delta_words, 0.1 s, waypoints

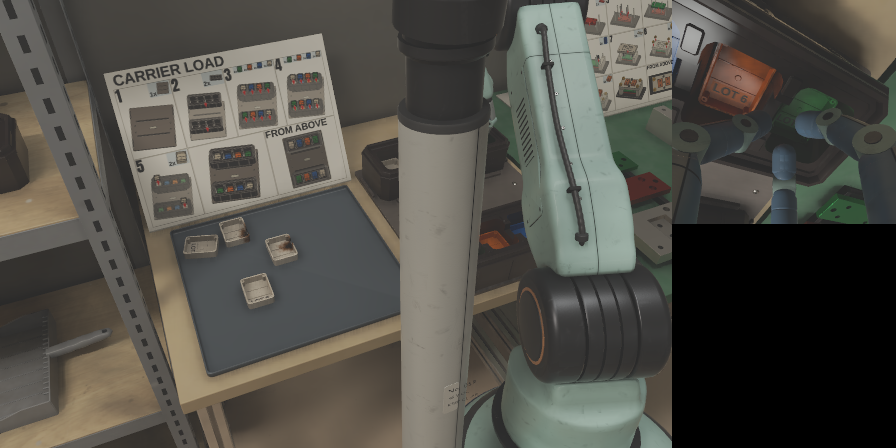R 261 658 1019, 13 99 5, 92 -14 36, 20, tips 0 -19 147, 15 9 147, -15 9 146. Base. Camera 744, -2 67 75, 100 2 0

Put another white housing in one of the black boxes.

R left 16 up 13 near 15 tipaway 0 close 1t500501500i499499500m500500500 B500500500
